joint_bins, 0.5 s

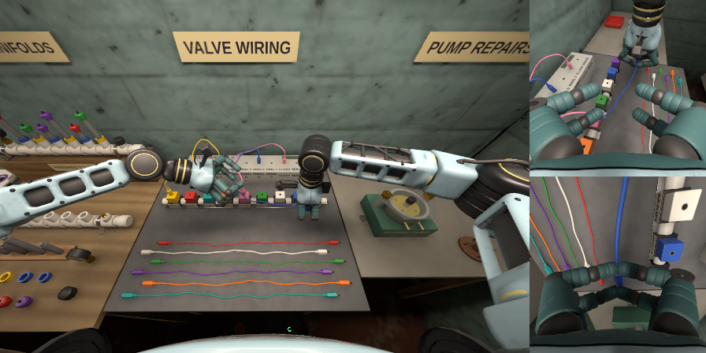R joints 85 40 -94 110 85 -89 75, 415 -125 108, -5 -6 -100, 100 -8 -5, 0, tips 18 -6 106, 19 8 107, -19 4 109, -19 -5 109. L joints 80 68 -91 122 123 -31 42, 441 65 216, 20 -86 -48, -97 -23 1, 39, tips 19 27 112, 19 -28 112, -19 -27 112, -19 27 112. Torso joints 693. Base. Head 0 49. Camera 132 1 590, 66 0 -75, 0 -100 0

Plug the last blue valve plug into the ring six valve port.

118 164 153 132 170 172 74 0 128 127 129 128 128 130 128 129 129 128 128 130 71 115 170 119 191 144 48 88 128 128 128 128 128 128 128 128 128 128 128 128 128 128 128 128 128 128
